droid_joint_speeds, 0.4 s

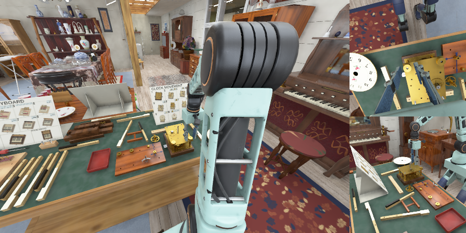R joints 23 12 1 112 0 55 -22, 418 -160 119, 0 0 -100, 0 100 0, 42. Torso joints 230. Base. Camera 2 103 603, 76 -30 -58, -37 -93 0

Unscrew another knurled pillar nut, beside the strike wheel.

[0.02, 0.00, 0.00, 0.00, 0.03, 0.00, -0.03, 0.99, 0.000, 0.000, 0.000, 0.000]
